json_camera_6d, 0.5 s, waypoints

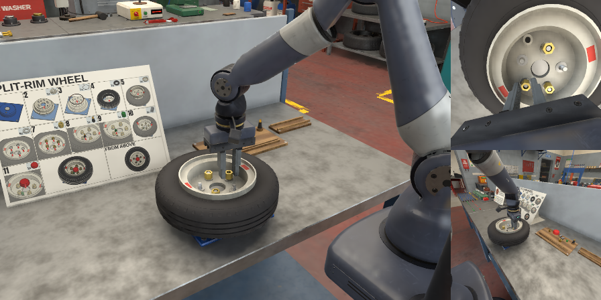R 8 52 917, -2 88 48, -92 18 -35, 23. Base. Camera 573, 2 -88 -48
{"arm": {"position": [0.008, 0.052, 0.917], "rotation": [0.392, 0.446, -0.804, -0.920, 0.176, -0.351], "gripper": 0.023}, "base": [0.000, 0.000, 0.000]}

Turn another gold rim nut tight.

{"arm": {"position": [0.008, 0.051, 0.917], "rotation": [0.296, 0.461, -0.837, -0.955, 0.131, -0.265], "gripper": 0.010}, "base": [0.000, 0.000, 0.000]}
